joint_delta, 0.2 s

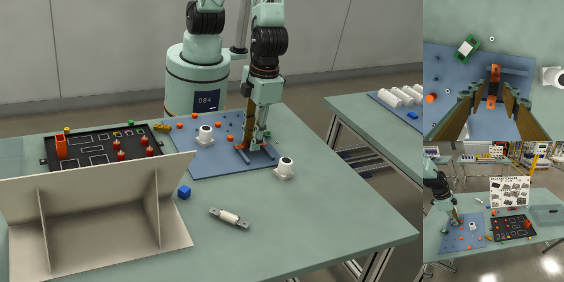R joints 7 31 119 0 30 -96, 672 -75 847, 0 0 -100, 100 -1 0, 44. Torso joints 5. Base. Camera 1671 -719 1617, -74 37 -56, 38 92 10

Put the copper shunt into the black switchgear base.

R501500501500499499460
